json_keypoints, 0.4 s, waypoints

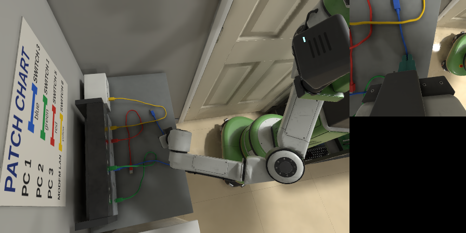R 724 158 18, 18 -34 -92, -88 -48 0, 3. Base. Camera 779 457 919, -9 -41 -91, -99 -4 12
{"arm": {"points": [702.5, 198.0, 128.5, 734.3, 163.1, 17.6, 713.8, 152.0, 17.6]}, "base": [0.0, 0.0, 0.000]}

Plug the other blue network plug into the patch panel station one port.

{"arm": {"points": [687.2, 257.7, 127.9, 717.4, 222.1, 16.9, 699.8, 212.6, 17.0]}, "base": [-0.1, 0.0, 0.000]}
